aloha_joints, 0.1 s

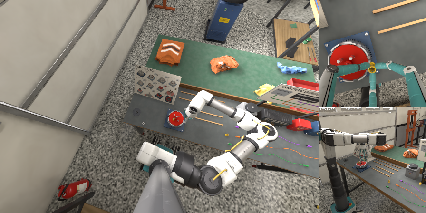R joints 85 39 -95 117 -97 85 26, 377 -71 148, 0 0 -100, -61 -79 0, 13, tips 0 -13 199, 10 6 199, -12 7 199. Torso joints 475. Base. Camera 30 15 1115, 34 16 -93, 41 -91 0
[1.492, 0.681, -1.653, 2.047, -1.690, 1.489, 0.456, 0.07, 0.000, -0.013, 0.199, 0.010, 0.006, 0.199, -0.012, 0.007, 0.199, 0.475, 0.000, 0.000, 0.000]

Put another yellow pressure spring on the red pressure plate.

[1.522, 0.490, -1.635, 1.945, -1.649, 1.507, 0.540, 0.00, 0.000, -0.002, 0.196, -0.005, -0.003, 0.193, 0.004, -0.004, 0.192, 0.475, 0.000, 0.000, 0.000]
